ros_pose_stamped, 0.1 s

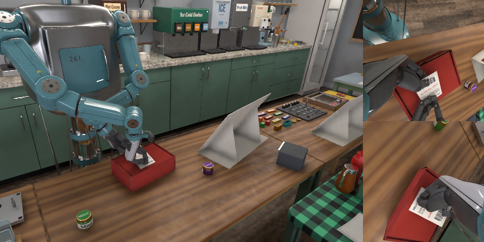R 446 35 97, 8 67 -73, -33 -68 -66, 0, tips 14 46 122, 21 50 125, 5 46 123. L 361 42 108, 85 40 -34, 44 -17 88, 0, tips 14 -42 123, 19 -53 124, 4 -50 125. Base. Camera 1116 -528 706, -59 68 -44, 75 66 4
right_pose: {position: {x: 0.4462, y: 0.0350, z: 0.0974}, orientation: {x: -0.916, y: 0.168, z: 0.023, w: 0.364}}
right_gripper: {position: 0.0000}
right_thumb: {thumb_x: 0.0141, thumb_y: 0.0460, thumb_z: 0.1222}
right_index: {index_x: 0.0214, index_y: 0.0496, index_z: 0.1250}
right_middle: {middle_x: 0.0048, middle_y: 0.0455, middle_z: 0.1235}
left_pose: {position: {x: 0.3609, y: 0.0418, z: 0.1083}, orientation: {x: 0.554, y: 0.605, z: 0.529, w: 0.220}}
left_gripper: {position: 0.0000}
left_thumb: {thumb_x: 0.0140, thumb_y: -0.0422, thumb_z: 0.1231}
left_index: {index_x: 0.0187, index_y: -0.0528, index_z: 0.1243}
left_middle: {middle_x: 0.0038, middle_y: -0.0502, middle_z: 0.1251}
base: {forward: 0.0000, left: 0.0000, turn_left: 0.000}

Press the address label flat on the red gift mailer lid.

right_pose: {position: {x: 0.4447, y: 0.0352, z: 0.0915}, orientation: {x: -0.916, y: 0.169, z: 0.022, w: 0.365}}
right_thumb: {thumb_x: 0.0186, thumb_y: 0.0687, thumb_z: 0.1104}
right_index: {index_x: 0.0191, index_y: 0.0309, index_z: 0.1153}
right_middle: {middle_x: 0.0049, middle_y: 0.0411, middle_z: 0.1203}
left_pose: {position: {x: 0.3616, y: 0.0411, z: 0.1103}, orientation: {x: 0.554, y: 0.604, z: 0.529, w: 0.220}}
left_gripper: {position: 0.0004}
left_thumb: {thumb_x: 0.0141, thumb_y: -0.0542, thumb_z: 0.1181}
left_index: {index_x: 0.0198, index_y: -0.0438, index_z: 0.1203}
left_middle: {middle_x: 0.0038, middle_y: -0.0452, middle_z: 0.1221}
base: {forward: -0.0001, left: 0.0001, turn_left: 0.000}
